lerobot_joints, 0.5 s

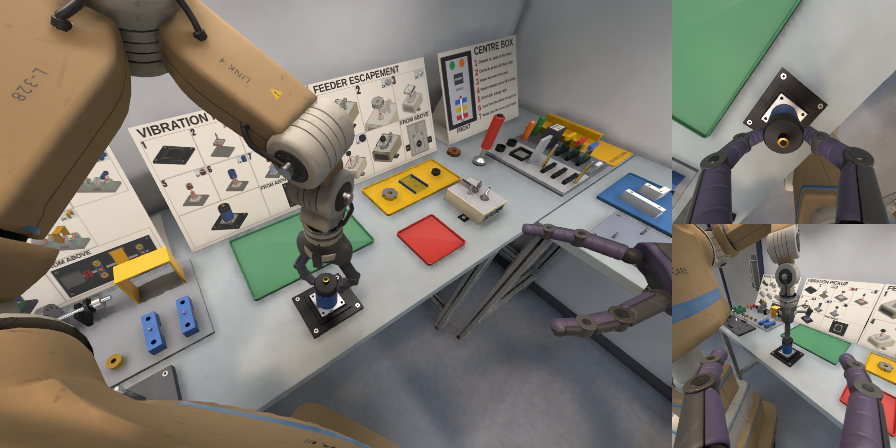R joints 59 50 -45 98 -64 44 141, 369 -129 261, -16 95 -26, 99 15 -5, 126, tips 0 -74 146, 0 74 147. L joints 117 13 -128 116 -51 11 -76, 333 162 85, -1 0 -100, 12 -99 0, 39, tips 0 28 145, 0 -28 146. Torso joints 530. Base. Camera 92 31 549, 62 28 -73, 41 -91 0
{"right_j1.pos": 59.4, "right_j2.pos": 49.7, "right_j3.pos": -45.0, "right_j4.pos": 98.0, "right_j5.pos": -63.9, "right_j6.pos": 43.5, "right_j7.pos": 140.8, "right_grip.pos": 100, "right_thumb_x.pos": 0.0, "right_thumb_y.pos": -74.4, "right_thumb_z.pos": 146.1, "right_index_x.pos": 0.0, "right_index_y.pos": 73.6, "right_index_z.pos": 146.7, "left_j1.pos": 117.3, "left_j2.pos": 13.4, "left_j3.pos": -127.8, "left_j4.pos": 116.2, "left_j5.pos": -51.4, "left_j6.pos": 10.6, "left_j7.pos": -75.5, "left_grip.pos": 31, "left_thumb_x.pos": 0.0, "left_thumb_y.pos": 27.6, "left_thumb_z.pos": 145.4, "left_index_x.pos": 0.0, "left_index_y.pos": -28.0, "left_index_z.pos": 146.3, "t1.pos": 530.0, "forward.pos": 0.0, "left.pos": 0.0, "turn_left.pos": 0.0}

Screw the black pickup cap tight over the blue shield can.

{"right_j1.pos": 59.5, "right_j2.pos": 49.7, "right_j3.pos": -45.0, "right_j4.pos": 98.0, "right_j5.pos": -63.9, "right_j6.pos": 43.5, "right_j7.pos": 140.9, "right_grip.pos": 100, "right_thumb_x.pos": 0.0, "right_thumb_y.pos": -74.4, "right_thumb_z.pos": 146.1, "right_index_x.pos": 0.0, "right_index_y.pos": 73.6, "right_index_z.pos": 146.8, "left_j1.pos": 118.9, "left_j2.pos": 12.3, "left_j3.pos": -130.0, "left_j4.pos": 116.5, "left_j5.pos": -48.9, "left_j6.pos": 11.1, "left_j7.pos": -144.1, "left_grip.pos": 20, "left_thumb_x.pos": 0.0, "left_thumb_y.pos": 20.7, "left_thumb_z.pos": 144.4, "left_index_x.pos": 0.0, "left_index_y.pos": -16.9, "left_index_z.pos": 144.3, "t1.pos": 529.6, "forward.pos": 0.0, "left.pos": 0.1, "turn_left.pos": 0.0}
